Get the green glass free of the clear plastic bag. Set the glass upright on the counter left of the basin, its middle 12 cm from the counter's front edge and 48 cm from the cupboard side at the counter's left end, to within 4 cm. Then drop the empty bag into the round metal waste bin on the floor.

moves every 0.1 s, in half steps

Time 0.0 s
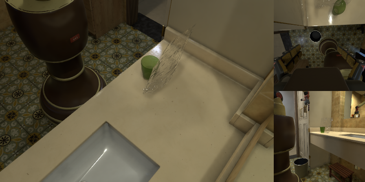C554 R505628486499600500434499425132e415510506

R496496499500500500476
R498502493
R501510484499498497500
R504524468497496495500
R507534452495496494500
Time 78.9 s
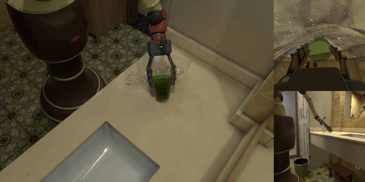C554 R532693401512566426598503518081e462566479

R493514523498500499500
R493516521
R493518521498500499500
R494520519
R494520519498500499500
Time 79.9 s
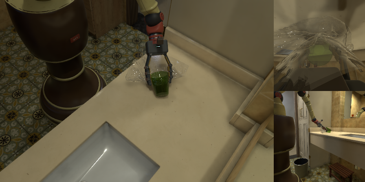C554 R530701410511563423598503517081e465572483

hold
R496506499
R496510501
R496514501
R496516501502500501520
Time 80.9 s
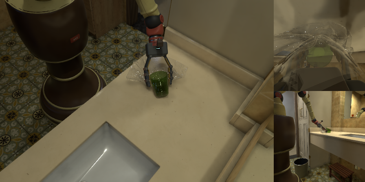C554 R530704410511564424598503517092e466574483

hold
hold
R497494501
R498482499
R498464499
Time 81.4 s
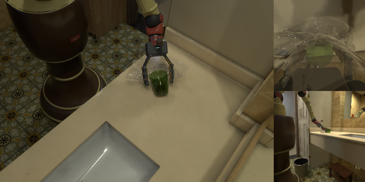C554 R530703410511564424598503517102e465573483

R498438499e484468505
R497420501500500500490
R497400501503504499483
R499394504506510495500
R498414508509520490500
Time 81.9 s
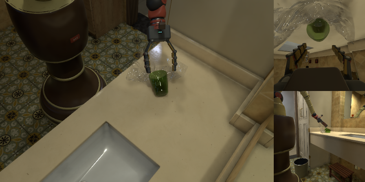C554 R530682410511565425599501515097e458558486

R494442513514528488500
R495462515517532486500
R495466515515532486500
R493470517515532486500
R495468517517532486500
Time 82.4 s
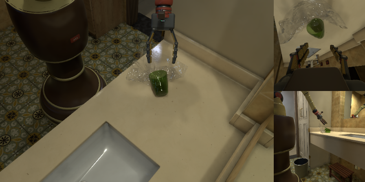C554 R529671415499574433598487484085e456550487

R495470517517532486500
R495470515517530484500
R493470515517530484500
R493470515517532486500
R495474515517532486500
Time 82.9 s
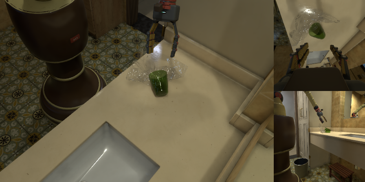C554 R528665419493583445588480458085e454544487

R495480515517530486500
R495486515517530486500
R495492515517532486500
R494496513515532484500
R494500513515530484500
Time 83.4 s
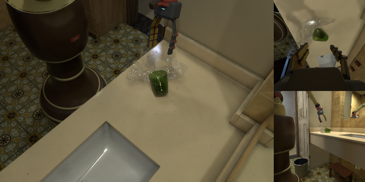C554 R528662423492592462567477430085e453541485

R494500513517530486500
R496502513517530486500
R496502513517530484500
R496500513517530484500
R496498513515530484500
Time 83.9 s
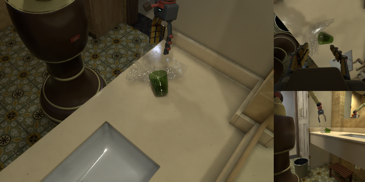C554 R527663427496597478542482411085e450540482

R496500513515530486500
R496500513514526488500
R495500511514522490500
R496498507509516490500
R496498505506512494500
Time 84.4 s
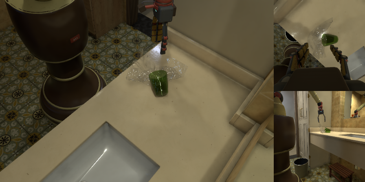C554 R527664430502599488521488403085e448539480

hold
hold
hold
R494510506504502499500
R492526512508504500500
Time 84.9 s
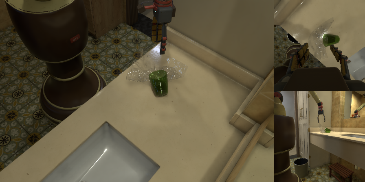C554 R527665431503599490519490402085e447539480

R490546518514506502500
R492554520514506502500
R493558517510504503500
R493554508506502502500
R494552505
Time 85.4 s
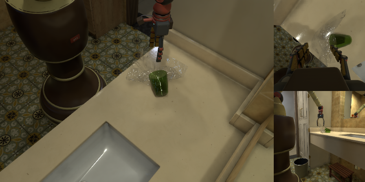C554 R525681435499600500514500401085e453546476

R496550501
R497550501
R498552499
R498554499
R496552501
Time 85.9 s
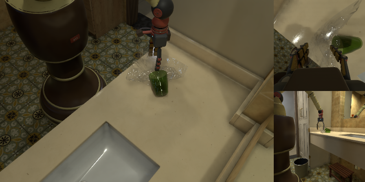C554 R526694435499600500514500401085e458554473

R496548501
R497542501
R498530499
R496524501
R496518499
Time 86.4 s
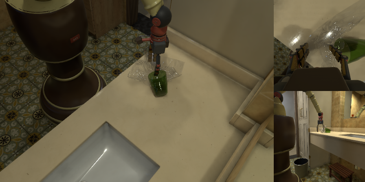C554 R526704435500600500514500401085e461560471

R496518501
R496512501
hold
hold
R496500501503500499490
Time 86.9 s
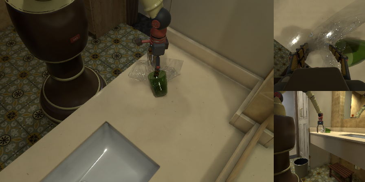C554 R526707435500600499514499401084e462562471

R496500501503500499490
R496500501502500501490
hold
R496500501502500501490
R495502503502500501490
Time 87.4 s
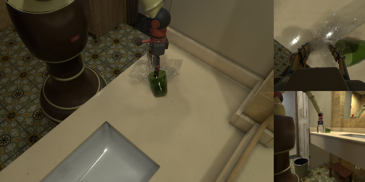C554 R526707435500600500514499401076e462562470

R496502501502500501490
R496502501502500501490
R496502501502500501490e498516499
R495502503502500501490
R494504505502500501490
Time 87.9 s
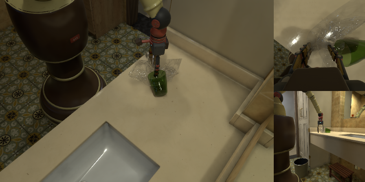C554 R526706435501600499514499401065e461562471

R494504505504500501490
R493504502504500501490
R493506502504500501490
R492506504502500501490
R492506506502500501490
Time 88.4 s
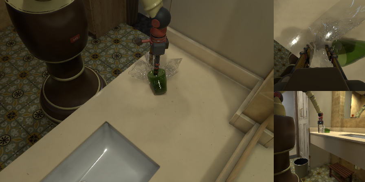C554 R526706434501600499514498401044e461562471

R492506506504500501490
R492506504504500501490
R493506502503500503490
R493506502503500503490
R492506504504500501490
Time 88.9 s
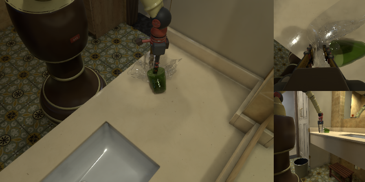C554 R526706434500600499514499401027e462562471

R492506504502500501490
R492506504502500501490
R492506504502500501490
R492506504502500501492
R492504504502500501494
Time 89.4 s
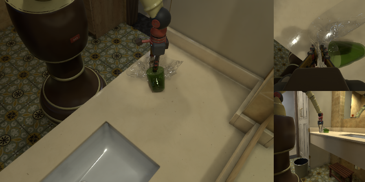C554 R526706435501600499514499401009e462562471

R493504502502500501495
hold
hold
hold
hold
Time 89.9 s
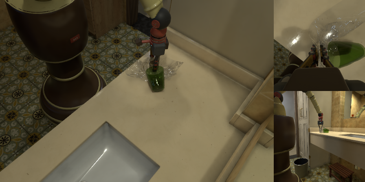C554 R526707435501600499514499401003e461562471

R495502503502500501490
hold
hold
hold
hold
hold
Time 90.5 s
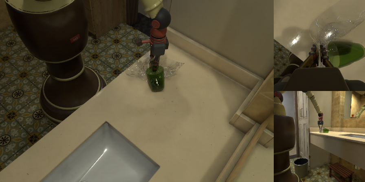C554 R526707435501600500515500401002e462562471

hold
R494502500516500503500
R494500498530500505500
R495500494537500507500
R495500494536500507500
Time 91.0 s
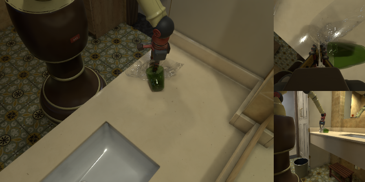C554 R526706434497598519514519403001e463566464

R495498503530500505500
R493498508522500503500
R492498512518500502500
R491498514520500502500
R494496513522500503500
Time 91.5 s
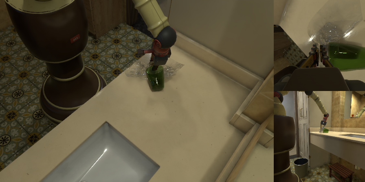C554 R526705435495594535513535407001e464571458

R494496513522500503500
R494498513524500503500
R491498514524500503500
hold
hold
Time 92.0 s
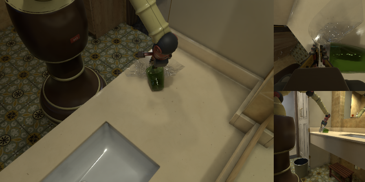C554 R526704436494589544513545412001e465575454

hold
R494504506510500503500
hold
hold
R491502508514500502500
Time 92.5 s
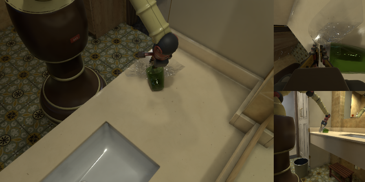C554 R526704437493589545513546412001e465575454

R490498512520500504500
R491498514524500503500
R493498515526502504500
R491498516528502504500
R489498515528500504500
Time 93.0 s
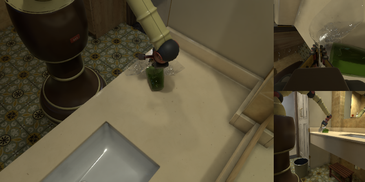C554 R525702439491582557512558419001e466580451

R493498508524500503500
R493498508522500505500
R493498510522500505500
R493500510522500503500
R491502508
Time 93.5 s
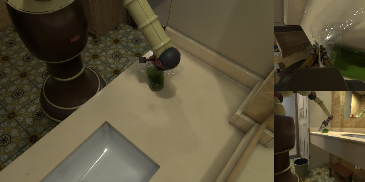C554 R525700440490574567511568427001e467585447

R492504506512500502500
hold
hold
R491502508516500503500
R491498510522500505500
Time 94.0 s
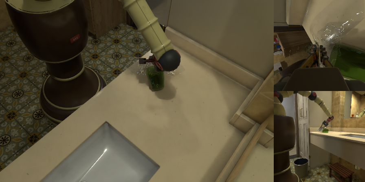C554 R525699440489571570510571430001e468587446

R493496508524500505500
R493496508526500504500
R493494508526502504500
R491496508524502503500
R491494508524500503500
